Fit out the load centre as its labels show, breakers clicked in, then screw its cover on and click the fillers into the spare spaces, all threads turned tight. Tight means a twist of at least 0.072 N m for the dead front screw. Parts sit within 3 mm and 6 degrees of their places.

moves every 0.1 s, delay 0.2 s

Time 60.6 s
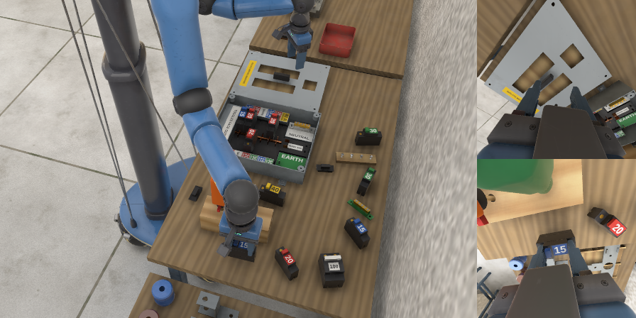C551 R503755386500600500596500471043e471701459 L549751562500600500533500406060e472701579

R537471516500515500500
R543483522500516500500
R543490529501517500500
R539492535501517499500
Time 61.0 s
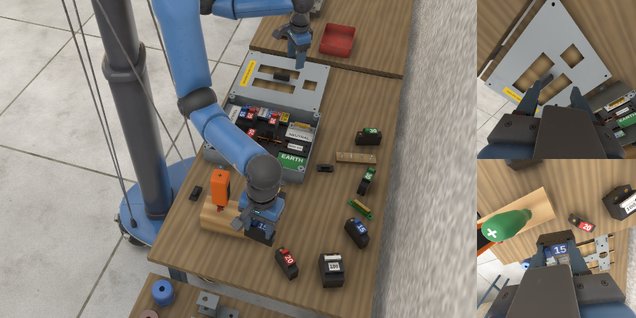C551 R519742393499600499586500450043e476700458 L549751562500600500533500406060e472701579

R533494541500518499500
R527495546500518499500
R520496549500518499500
R514497552501519500500
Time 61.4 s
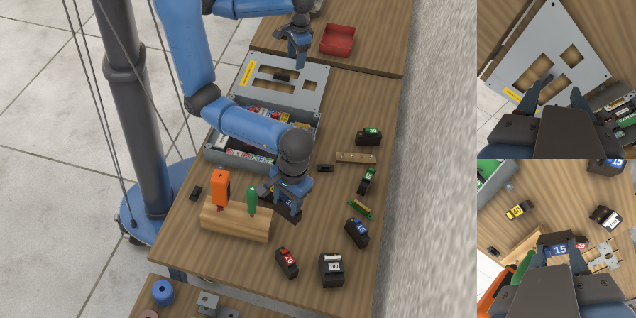C551 R534740410500600499570500428043e477701463 L549751562500600500533500406060e472701579

R508499553501519500500
R504500553501518500500
R499501553501518500500
R496501553501519499500
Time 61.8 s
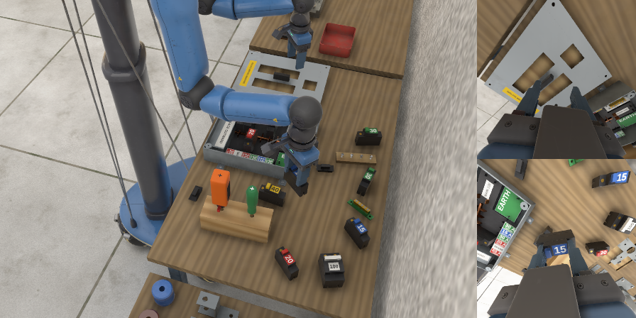C551 R538739434499600499546500411043e471702471 L549751562500600500533500406060e472701579

R493502553501519499500
R490503553501518500500
R488503554501518500500
R487503553501518500500
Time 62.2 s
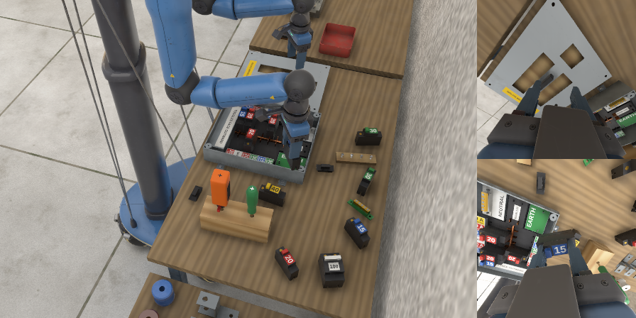C551 R536739457500600499519499402043e461702475 L549751562500600500533500406060e472701579

R486504552501517500500
R484504551501516500500
R483504550501515500500
R483505549501515500500
